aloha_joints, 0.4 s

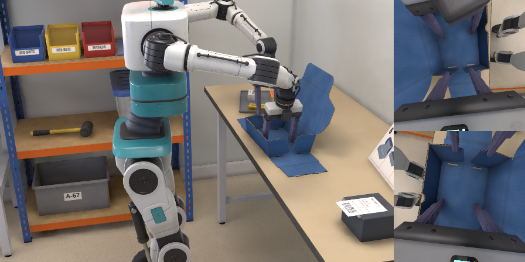R joints 81 15 -109 77 97 -55 -40, 472 5 17, -4 26 -97, 99 16 0, 94. L joints 93 32 -111 100 87 -69 -12, 458 136 86, 4 0 -100, -98 -17 -4, 61. Torso joints 393. Base. Camera 26 -1814 857, 7 92 -40, 100 -9 -2
[1.621, 0.560, -1.939, 1.738, 1.520, -1.208, -0.215, 0.48, 1.414, 0.254, -1.908, 1.341, 1.685, -0.965, -0.698, 0.74, 0.393, 0.000, 0.000, 0.000]

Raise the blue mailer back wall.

[1.588, 0.552, -1.944, 1.694, 1.547, -1.204, -0.259, 0.40, 1.454, 0.291, -1.887, 1.402, 1.690, -0.999, -0.667, 0.73, 0.392, 0.000, 0.000, 0.000]
